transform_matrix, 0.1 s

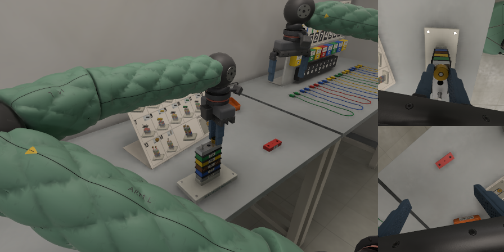R 684 -51 282, 0 0 -100, 0 100 0, 110. L 550 258 163, 0 0 -100, -98 -20 0, 24. Camera -14 489 561, 83 -22 -51, -26 -96 -2
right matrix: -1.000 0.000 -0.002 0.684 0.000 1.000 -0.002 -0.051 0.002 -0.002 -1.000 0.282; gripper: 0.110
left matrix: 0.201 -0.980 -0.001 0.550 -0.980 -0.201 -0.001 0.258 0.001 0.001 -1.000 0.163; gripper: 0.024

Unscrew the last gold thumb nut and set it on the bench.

right matrix: -1.000 0.000 -0.001 0.683 0.000 1.000 -0.001 -0.051 0.001 -0.001 -1.000 0.282
left matrix: 0.278 -0.961 -0.002 0.550 -0.961 -0.278 -0.002 0.258 0.001 0.003 -1.000 0.163; gripper: 0.000
